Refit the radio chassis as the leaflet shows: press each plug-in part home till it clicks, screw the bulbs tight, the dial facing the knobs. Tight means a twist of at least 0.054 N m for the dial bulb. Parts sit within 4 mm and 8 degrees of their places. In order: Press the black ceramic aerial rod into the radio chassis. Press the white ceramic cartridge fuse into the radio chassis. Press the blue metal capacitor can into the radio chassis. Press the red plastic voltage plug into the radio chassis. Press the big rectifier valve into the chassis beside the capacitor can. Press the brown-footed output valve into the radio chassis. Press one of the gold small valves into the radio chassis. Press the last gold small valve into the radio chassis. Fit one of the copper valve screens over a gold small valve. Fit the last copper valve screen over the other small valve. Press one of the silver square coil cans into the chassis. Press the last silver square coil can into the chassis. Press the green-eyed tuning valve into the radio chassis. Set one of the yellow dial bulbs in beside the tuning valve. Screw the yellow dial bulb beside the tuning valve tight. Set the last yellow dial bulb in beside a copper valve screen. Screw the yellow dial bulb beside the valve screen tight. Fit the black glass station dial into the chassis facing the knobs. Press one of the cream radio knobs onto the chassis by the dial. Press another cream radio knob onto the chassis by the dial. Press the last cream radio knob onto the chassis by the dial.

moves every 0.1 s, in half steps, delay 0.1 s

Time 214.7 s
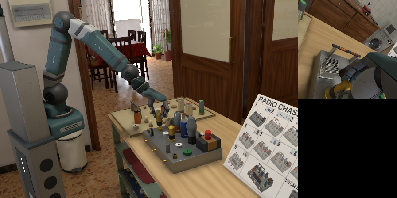C519 R504620547499600499598501482017t515531624i521563625m504563625e410510561

R499506502
R499506502
R500504500
R500504500
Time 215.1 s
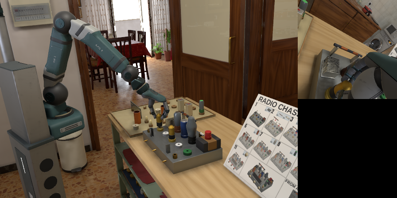C519 R504621547499600499598501482017t515531624i521563625m504563625e411510561

R500504500
R502506501
R502506501
R500506500
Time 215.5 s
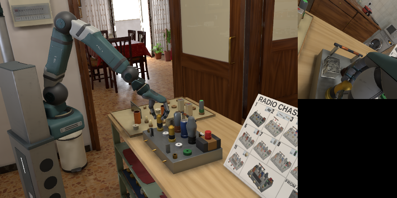C519 R505622547499600499598501483017t515530624i521562624m504563625e412510561

R500506500
R500508500
R500508500
R500500500
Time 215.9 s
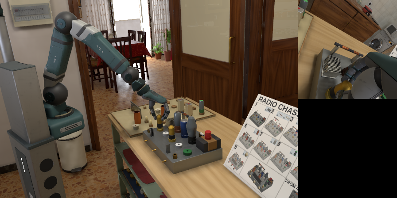C519 R505623547499600499598501483017t515530624i521562624m504563625e412510561

hold
hold
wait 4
R498502499
hold
